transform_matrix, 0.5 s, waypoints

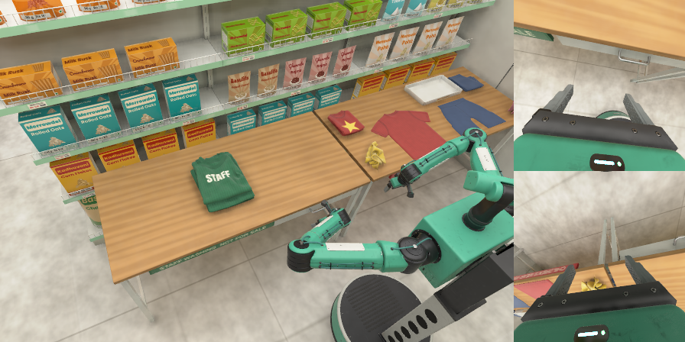R 458 -145 964, 24 -18 -96, 18 97 -14, 96. L 472 296 886, 46 0 -89, 0 -100 0, 97. Base. Camera -139 1034 2359, 56 -30 -77, -43 -90 4
right matrix: -0.955 0.181 0.236 0.458 0.140 0.974 -0.179 -0.145 -0.262 -0.137 -0.955 0.964; gripper: 0.096
left matrix: 0.890 -0.004 0.456 0.472 -0.004 -1.000 0.000 0.296 0.456 -0.002 -0.890 0.886; gripper: 0.097
base: 0.000 0.000 0.000

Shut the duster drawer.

right matrix: -0.955 0.181 0.236 0.458 0.140 0.974 -0.179 -0.145 -0.262 -0.138 -0.955 0.964; gripper: 0.100
left matrix: 0.937 -0.005 0.348 0.466 -0.004 -1.000 -0.003 0.299 0.348 0.001 -0.937 0.929; gripper: 0.100
